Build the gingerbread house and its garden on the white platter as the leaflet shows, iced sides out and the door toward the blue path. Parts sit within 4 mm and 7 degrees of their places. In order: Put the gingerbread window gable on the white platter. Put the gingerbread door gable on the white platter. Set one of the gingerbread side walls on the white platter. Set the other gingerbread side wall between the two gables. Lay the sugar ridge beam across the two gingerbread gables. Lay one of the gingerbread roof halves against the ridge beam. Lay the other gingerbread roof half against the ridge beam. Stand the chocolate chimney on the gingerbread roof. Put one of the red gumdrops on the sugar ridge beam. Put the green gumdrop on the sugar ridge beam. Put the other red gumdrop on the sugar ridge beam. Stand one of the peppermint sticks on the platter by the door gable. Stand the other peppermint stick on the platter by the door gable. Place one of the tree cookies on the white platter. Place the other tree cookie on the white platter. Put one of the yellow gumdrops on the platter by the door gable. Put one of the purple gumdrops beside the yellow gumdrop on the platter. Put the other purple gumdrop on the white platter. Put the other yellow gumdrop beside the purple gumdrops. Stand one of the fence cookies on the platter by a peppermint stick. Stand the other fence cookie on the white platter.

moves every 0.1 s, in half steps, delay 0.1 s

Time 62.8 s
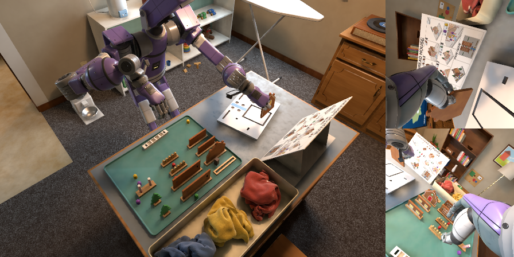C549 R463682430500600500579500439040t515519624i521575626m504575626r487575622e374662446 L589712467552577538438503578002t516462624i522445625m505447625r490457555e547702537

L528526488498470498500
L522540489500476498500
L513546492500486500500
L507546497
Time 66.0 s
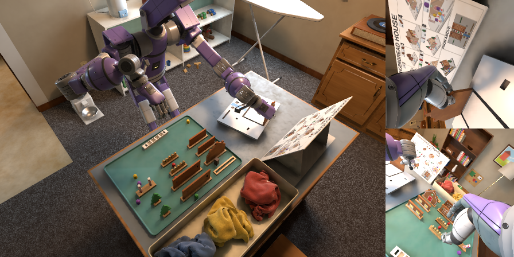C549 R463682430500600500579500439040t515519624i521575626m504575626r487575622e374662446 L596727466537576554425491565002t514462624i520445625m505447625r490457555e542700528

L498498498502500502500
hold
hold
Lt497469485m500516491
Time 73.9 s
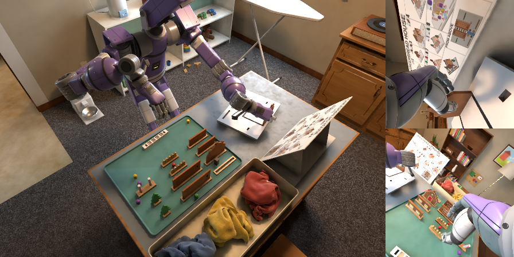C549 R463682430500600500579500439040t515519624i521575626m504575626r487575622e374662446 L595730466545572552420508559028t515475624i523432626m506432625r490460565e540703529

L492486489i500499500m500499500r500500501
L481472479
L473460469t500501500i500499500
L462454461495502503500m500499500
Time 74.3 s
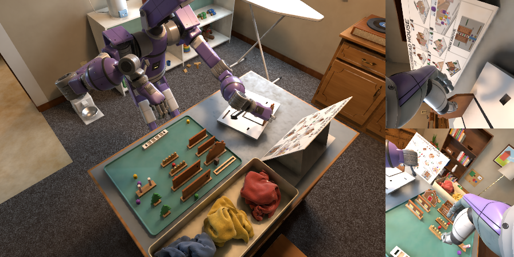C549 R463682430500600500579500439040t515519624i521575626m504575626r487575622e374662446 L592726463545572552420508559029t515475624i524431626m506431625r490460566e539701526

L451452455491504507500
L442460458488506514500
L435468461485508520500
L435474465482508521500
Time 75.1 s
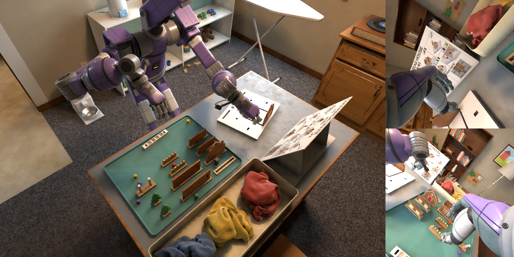C549 R463682430500600500579500439040t515519624i521575626m504575626r487575622e374662446 L567712445531590530425503566031t515476624i524430626m506430626r490460566e532697516

L435480461482508521500e481492483
L435478461480510521500
L434474459480510521500e492486489
L433478461480508521500e502480490
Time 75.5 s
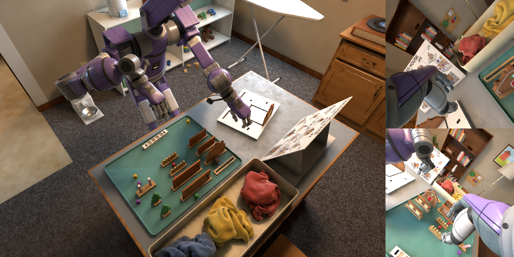C549 R463682430500600500579500439040t515519624i521575626m504575626r487575622e374662446 L552708436517597516429501571031t515476624i524430626m506430626r490460566e528696513

L435482461482508521500e505480493
L436496457485508520500e501482492
L437506453487506516500e496480489
L445518453490504511500e492480489
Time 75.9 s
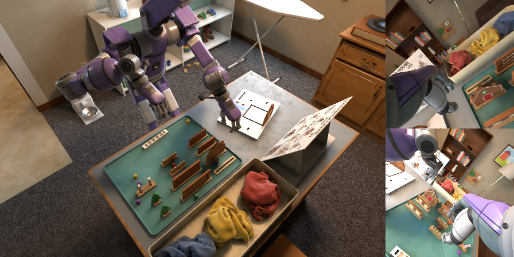C549 R463682430500600500579500439040t515519624i521575626m504575626r487575622e374662446 L538706427504600503433500575031t515476624i524430626m506430626r490460566e528692511

L454528456e490480486
L465530464498502502500e490482486
L474526471e492484489
L481516479
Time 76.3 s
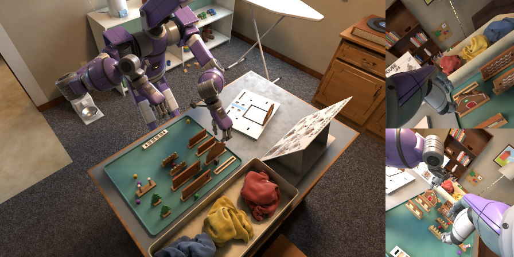C549 R463682430500600500579500439040t515519624i521575626m504575626r487575622e374662446 L529711418501600500435500576031t515476624i524430626m506430626r490460566e525687508

L490510488e497490495
L495504495
hold
hold
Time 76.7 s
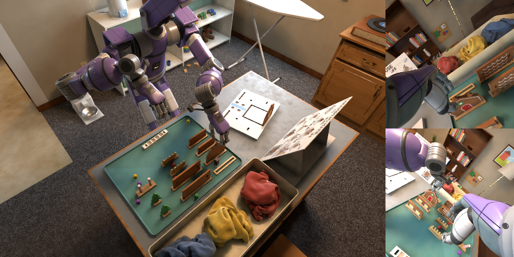C549 R463682430500600500579500439040t515519624i521575626m504575626r487575622e374662446 L527713416501600500435500576031t515476624i524430626m506430626r490460566e524685506

L500500500
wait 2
L500506500
L500514500t500499500i500501500m500501500e505500505
L500528500m500502500e511500508
L502536498498500502500t500497500i500503500m500503500e513500508
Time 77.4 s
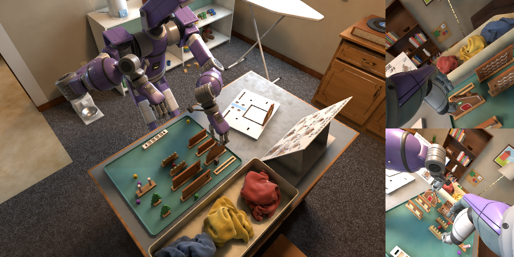C549 R463682430500600500579500439040t515519624i521575626m504575626r487575622e374662446 L526715416501600500435500576031t515476624i524430626m506430625r490460566e525685506

L502544498t500495499i500503499m500502499e509504508
L502544498t500498500i500502500m500502500e505502505
L500540498t500497500i500502500m500502500
L500532498t500494498i500503499m500504499r500500498e502502500
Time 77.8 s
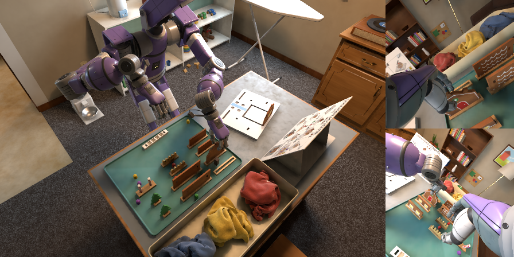C549 R463682430500600500579500439040t515519624i521575626m504575626r487575622e374661447 L527723415500600499435501576024t515472624i523434625m506433625r490460566e526685508

L500522500t500499500i500501500m500501500r500501500
L502512500500498500500t500502500r500500501
Lr500500501e502496498
Lm500499500
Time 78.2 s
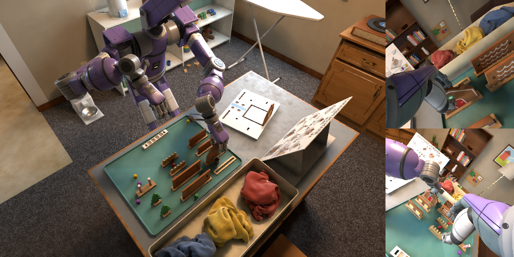C549 R463682430500600500579500439040t515519624i521575626m504575626r487575622e374661447 L527728415500600499434501575020t515470624i524435625m506435625r490460566e527686508

hold
Lt500498500i500503500m500503500
Lt500496500i500505500m500505500
Li500505500
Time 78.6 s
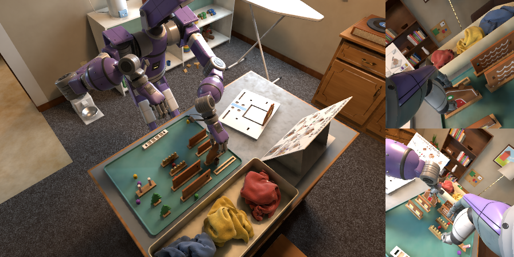C549 R463682430500600500579500439040t515519624i521575626m504575626r487575622e374662446 L527728415500600499434501575022t515472624i524435625m506435625r490460566e527685508

Lt500497501i500505500m500505500
Lt500497500i500505500m500505500
Lt500496500i500505500m500505500
Lt500495500i500506500m500505500
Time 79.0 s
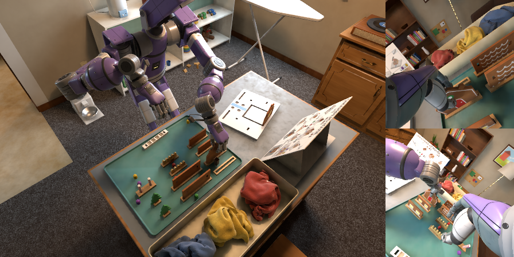C549 R463682430500600500579500439040t515519624i521575626m504575626r487575622e374662446 L527728415500600499434501575011t515468624i524442626m506441625r490460566e527685508

Li500506500m500505500
Lt500501500i500503500m500503500
Lt500493497i499503498m500502498r500500499
Lt501485495i498505497m499504497r500500497
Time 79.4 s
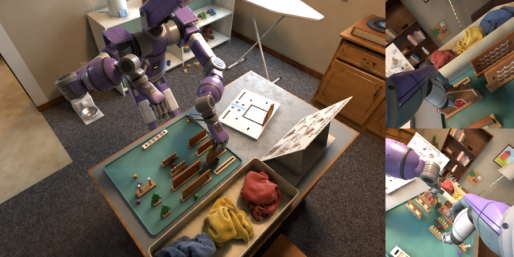C549 R463682430500600500579500439040t515519624i521575626m504575626r487575622e374662446 L527728415500600499434501575005t515467625i524446626m507446626r490460566e527685508

Lt502480493i498507496m499506496
Lt502483494i498508497r500500497
Lm500508496r500500497
L500498500i498509497
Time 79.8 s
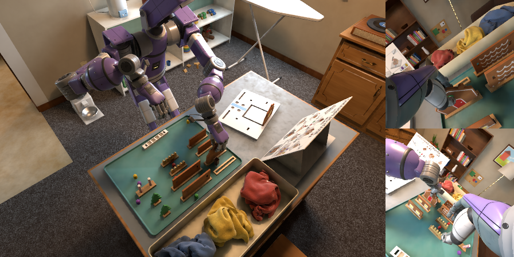C549 R463682430500600500579500439040t515519624i521575626m504575626r487575622e374662446 L527729415500600499434501575003t515464624i524446625m506446625r490460563e527685508

L500494500r500500497
L500490500
L498486500r500499497
L500484500
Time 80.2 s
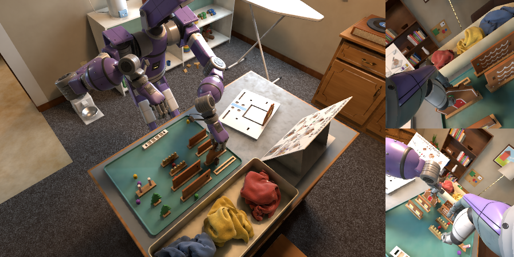C549 R463682430500600500579500439040t515519624i521575626m504575626r487575622e374662446 L527728415500600499434501575003t515464624i523446626m507446625r490460560e527685508

L500482500
L502474500r500499498
L502464500
L502446502
